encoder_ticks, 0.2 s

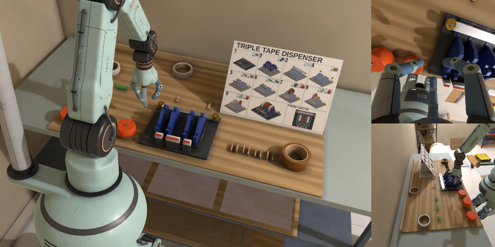R joints -1 12 127 -1 33 104, 356 3 146, 0 0 -100, -22 -98 0, 46, tips 0 -31 147, 27 15 147, -27 16 146. Torso joints 280. Base. Camera -612 -445 1035, 69 21 -69, 32 -95 3
2040,2183,3498,2042,2427,3229,46,0,-31,147,27,15,147,-27,16,146,280,0,0,2048

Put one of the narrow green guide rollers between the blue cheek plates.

2028,2209,3460,2046,2441,3135,46,0,-31,147,27,16,147,-27,16,146,280,0,0,2048
